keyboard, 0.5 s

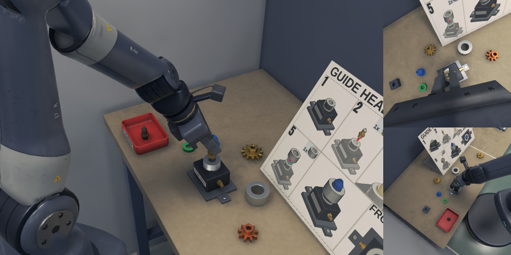R 40 623 690, 49 86 14, 26 1 -97, 13. Camera 736, -1 64 77, 100 1 0

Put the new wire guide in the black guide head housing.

> d1 f11 x10
